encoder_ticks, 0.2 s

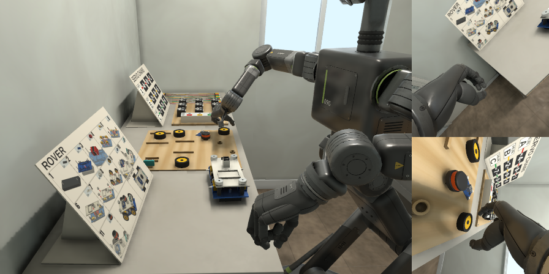R joints 95 79 -126 120 36 -104 80, 276 -531 66, -50 -49 -71, 70 -71 0, 68, tips 15 6 124, 24 88 125, 7 88 125, -10 40 66, -21 39 60. L joints 121 85 -125 111 91 -47 0, 427 381 153, 0 0 -100, -91 42 0, 5, tips 15 -37 124, 24 -56 125, 6 -57 125, -10 -40 66, -22 -39 60. Torso joints 336. Base. Camera 641 809 551, -18 -91 -38, -98 20 0
3131,2949,613,3416,2453,869,2957,68,15,6,124,24,88,125,7,88,125,-10,40,66,-21,39,60,3420,3016,624,3308,3078,1513,2047,5,15,-37,124,24,-56,125,6,-57,125,-10,-40,66,-22,-39,60,336,0,0,2048

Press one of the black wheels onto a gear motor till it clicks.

3118,2947,608,3393,2444,882,2958,68,15,6,124,24,88,125,7,89,125,-10,40,65,-21,39,60,3419,3016,624,3308,3077,1513,2047,5,15,-36,124,24,-56,125,6,-57,125,-10,-40,66,-21,-39,60,336,0,0,2048
